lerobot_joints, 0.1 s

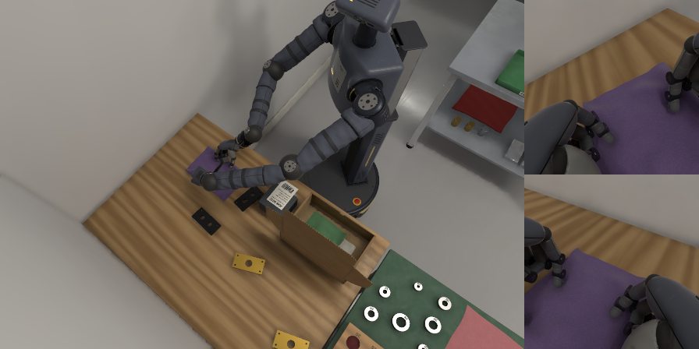R joints 55 -5 -82 64 10 -75 125, 616 121 18, 28 37 -88, 79 -62 -1, 34, tips 15 13 124, 15 81 126, 7 44 74, -10 41 66, -21 39 60. L joints 65 22 -68 33 103 -56 -46, 691 190 19, -15 -14 -98, -71 71 1, 33, tips 15 -14 124, 15 -80 126, 7 -43 74, -10 -40 66, -21 -39 60. Torso joints 731. Base. Camera 493 890 1386, -2 -45 -89, -99 15 -5
{"right_j1.pos": 55.5, "right_j2.pos": -5.0, "right_j3.pos": -82.0, "right_j4.pos": 63.8, "right_j5.pos": 9.7, "right_j6.pos": -74.6, "right_j7.pos": 124.6, "right_grip.pos": 35, "right_thumb_x.pos": 15.1, "right_thumb_y.pos": 13.1, "right_thumb_z.pos": 124.2, "right_index_x.pos": 15.1, "right_index_y.pos": 80.6, "right_index_z.pos": 125.7, "right_middle_x.pos": 6.6, "right_middle_y.pos": 43.7, "right_middle_z.pos": 73.8, "right_ring_x.pos": -9.6, "right_ring_y.pos": 40.6, "right_ring_z.pos": 65.7, "right_little_x.pos": -21.4, "right_little_y.pos": 39.1, "right_little_z.pos": 59.7, "left_j1.pos": 64.9, "left_j2.pos": 21.9, "left_j3.pos": -68.0, "left_j4.pos": 32.9, "left_j5.pos": 102.8, "left_j6.pos": -56.3, "left_j7.pos": -46.3, "left_grip.pos": 34, "left_thumb_x.pos": 14.7, "left_thumb_y.pos": -13.5, "left_thumb_z.pos": 124.3, "left_index_x.pos": 15.3, "left_index_y.pos": -79.7, "left_index_z.pos": 125.7, "left_middle_x.pos": 6.5, "left_middle_y.pos": -43.5, "left_middle_z.pos": 74.0, "left_ring_x.pos": -9.8, "left_ring_y.pos": -40.1, "left_ring_z.pos": 66.0, "left_little_x.pos": -21.3, "left_little_y.pos": -39.0, "left_little_z.pos": 59.6, "t1.pos": 730.8, "forward.pos": 0.0, "left.pos": 0.0, "turn_left.pos": 0.0}

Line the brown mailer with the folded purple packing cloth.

{"right_j1.pos": 55.5, "right_j2.pos": -5.0, "right_j3.pos": -82.0, "right_j4.pos": 63.8, "right_j5.pos": 9.7, "right_j6.pos": -74.6, "right_j7.pos": 124.6, "right_grip.pos": 35, "right_thumb_x.pos": 15.1, "right_thumb_y.pos": 13.1, "right_thumb_z.pos": 124.2, "right_index_x.pos": 15.2, "right_index_y.pos": 80.7, "right_index_z.pos": 125.7, "right_middle_x.pos": 6.6, "right_middle_y.pos": 43.7, "right_middle_z.pos": 73.9, "right_ring_x.pos": -9.6, "right_ring_y.pos": 40.6, "right_ring_z.pos": 65.9, "right_little_x.pos": -21.2, "right_little_y.pos": 38.9, "right_little_z.pos": 59.7, "left_j1.pos": 64.8, "left_j2.pos": 22.0, "left_j3.pos": -68.1, "left_j4.pos": 33.4, "left_j5.pos": 102.7, "left_j6.pos": -56.2, "left_j7.pos": -46.0, "left_grip.pos": 35, "left_thumb_x.pos": 14.9, "left_thumb_y.pos": -12.9, "left_thumb_z.pos": 124.2, "left_index_x.pos": 15.3, "left_index_y.pos": -79.7, "left_index_z.pos": 125.7, "left_middle_x.pos": 6.1, "left_middle_y.pos": -43.5, "left_middle_z.pos": 73.8, "left_ring_x.pos": -9.8, "left_ring_y.pos": -40.1, "left_ring_z.pos": 65.6, "left_little_x.pos": -20.7, "left_little_y.pos": -39.1, "left_little_z.pos": 59.1, "t1.pos": 730.8, "forward.pos": 0.0, "left.pos": 0.0, "turn_left.pos": 0.0}
